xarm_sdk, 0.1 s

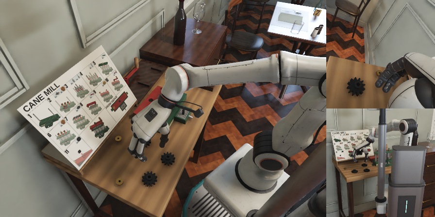R 341 328 99, -2 0 -100, 6 100 0, 66, tips 21 23 177, 34 110 178, 9 110 178, -14 57 94, -30 56 84. Camera -29 578 792, 53 -43 -73, -63 -78 0
arm.set_servo_cartesian([341.4, 327.5, 98.8, 179.8, -1.2, 176.4])
arm.set_gripper_position(411)
arm.move_thumb(21.0, 22.7, 177.0)
arm.move_index(33.7, 109.7, 177.9)
arm.move_middle(8.7, 110.3, 178.0)
arm.move_ring(-14.0, 56.7, 93.6)
arm.move_little(-30.0, 55.7, 84.2)

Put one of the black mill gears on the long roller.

arm.set_servo_cartesian([310.0, 361.7, 74.1, 179.2, -2.0, 183.4])
arm.move_thumb(21.1, 22.8, 177.0)
arm.move_index(34.2, 110.0, 177.9)
arm.move_middle(8.7, 110.7, 177.9)
arm.move_ring(-14.2, 56.4, 93.1)
arm.move_little(-29.7, 55.8, 83.8)
